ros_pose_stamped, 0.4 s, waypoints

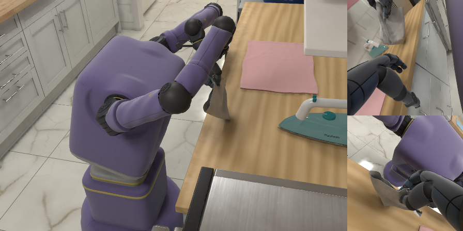R 468 -92 1051, 40 -4 -92, -91 13 -40, 0, tips 18 35 103, 26 49 105, 7 49 105. L 392 119 947, 7 8 -99, -69 73 1, 75, tips 17 5 106, 26 -86 107, 7 -86 107. Camera 656 -1144 1730, -25 76 -61, 96 27 -6
right_pose: {position: {x: 0.4680, y: -0.0920, z: 1.0515}, orientation: {x: -0.641, y: 0.740, z: -0.150, w: 0.139}}
right_gripper: {position: 0.0000}
right_thumb: {thumb_x: 0.0176, thumb_y: 0.0348, thumb_z: 0.1034}
right_index: {index_x: 0.0263, index_y: 0.0487, index_z: 0.1051}
right_middle: {middle_x: 0.0072, middle_y: 0.0487, middle_z: 0.1051}
left_pose: {position: {x: 0.3921, y: 0.1192, z: 0.9465}, orientation: {x: -0.370, y: 0.928, z: 0.025, w: 0.048}}
left_gripper: {position: 0.0751}
left_thumb: {thumb_x: 0.0165, thumb_y: 0.0051, thumb_z: 0.1057}
left_index: {index_x: 0.0263, index_y: -0.0855, index_z: 0.1066}
left_middle: {middle_x: 0.0072, middle_y: -0.0855, middle_z: 0.1066}

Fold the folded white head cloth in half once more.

right_pose: {position: {x: 0.4828, y: -0.1089, z: 1.0915}, orientation: {x: -0.546, y: 0.828, z: -0.101, w: 0.079}}
right_thumb: {thumb_x: 0.0187, thumb_y: 0.0427, thumb_z: 0.1003}
right_index: {index_x: 0.0263, index_y: 0.0420, index_z: 0.1020}
right_middle: {middle_x: 0.0072, middle_y: 0.0461, middle_z: 0.1040}
left_pose: {position: {x: 0.3921, y: 0.1189, z: 0.9465}, orientation: {x: -0.369, y: 0.928, z: 0.026, w: 0.047}}
left_gripper: {position: 0.0755}
left_thumb: {thumb_x: 0.0165, thumb_y: 0.0049, thumb_z: 0.1062}
left_index: {index_x: 0.0263, index_y: -0.0850, index_z: 0.1064}
left_middle: {middle_x: 0.0072, middle_y: -0.0847, middle_z: 0.1067}
